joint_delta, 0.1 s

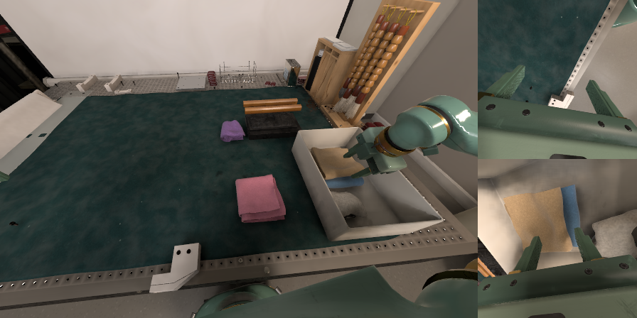R joints 116 98 -110 132 -132 90 -72, 388 -422 907, 27 -3 -96, -95 14 -27, 57. L joints 124 84 -93 122 148 -129 -3, 387 393 1033, 5 0 -100, -100 -1 -5, 106. Torso joints 258. Base. Camera 175 -17 1288, 63 -15 -76, -22 -97 0

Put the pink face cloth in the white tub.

R518464546484532591514497 B500500500
